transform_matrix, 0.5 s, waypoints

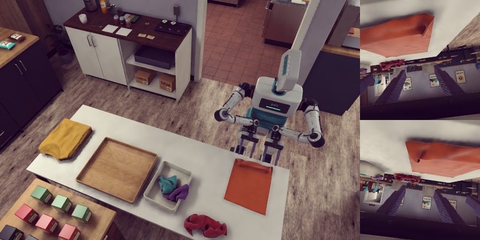R 463 -99 133, 94 -1 -34, 1 100 0, 76. L 464 80 134, 94 0 -35, 0 100 0, 77. Base. Camera 1550 -184 1721, -59 -24 -77, -36 93 -1
right matrix: -0.340 0.006 0.940 0.463 0.000 1.000 -0.006 -0.099 -0.940 -0.002 -0.340 0.133; gripper: 0.076
left matrix: -0.346 0.000 0.938 0.464 0.000 1.000 -0.001 0.080 -0.938 -0.001 -0.346 0.134; gripper: 0.077
base: 0.000 0.000 0.000

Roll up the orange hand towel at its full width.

right matrix: -0.341 0.006 0.940 0.463 0.001 1.000 -0.006 -0.098 -0.940 -0.001 -0.341 0.097
left matrix: -0.350 -0.002 0.937 0.464 -0.004 1.000 0.000 0.080 -0.937 -0.004 -0.350 0.099
